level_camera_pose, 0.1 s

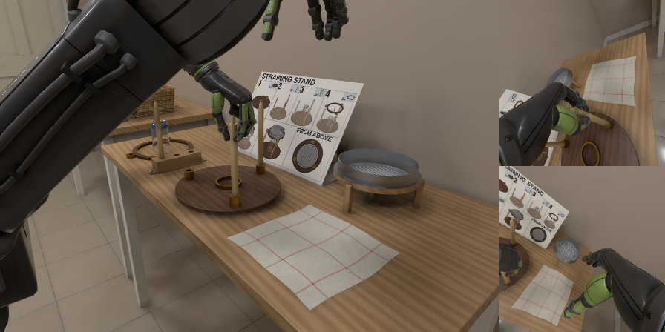R 76 -1 561, 0 100 0, 82 0 58, 96, tips 15 -12 123, 21 106 124, 4 106 125, -13 107 122, -28 104 102. L -37 205 687, 2 100 -1, -96 3 26, 8, tips 15 -34 124, 23 -56 125, 6 -58 124, -10 -43 56, -22 -42 51. Base. Camera 395, 0 38 93, 100 1 0
R519500390500600500582500558096t500500500i500500500m500500500r500500500l500500500 L491551422502600499404503526008t500500500i500500500m500500500r500500500l500500500 B500500500

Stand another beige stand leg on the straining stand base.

L491553422502600499404503526000t500494498i499503499m500504498
